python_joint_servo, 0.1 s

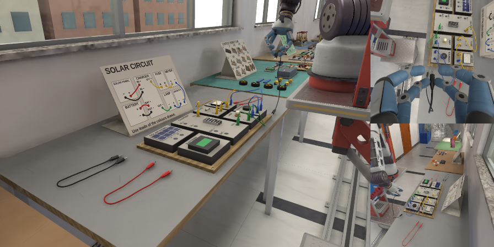R joints 58 30 111 17 64 -75, 459 -312 298, 1 48 -88, 99 9 6, 22, tips 18 -20 130, 18 18 128, -18 11 145, -18 -12 146. Torso joints 561. Base. Camera 132 953 451, 50 -78 -37, -84 -54 -1
arm.servo_j([1.007, 0.528, 1.944, 0.296, 1.121, -1.304])
arm.gripper.move(0.022)
arm.move_thumb(0.018, -0.020, 0.130)
arm.move_index(0.018, 0.018, 0.128)
arm.move_middle(-0.018, 0.011, 0.145)
arm.move_ring(-0.018, -0.012, 0.146)
torso.move(0.561)
base.move(0.000, 0.000, 0.000)

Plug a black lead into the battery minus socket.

arm.servo_j([0.969, 0.417, 2.002, 0.255, 1.104, -1.291])
arm.move_index(0.018, 0.017, 0.128)
arm.move_middle(-0.017, 0.004, 0.142)
arm.move_ring(-0.021, -0.002, 0.142)
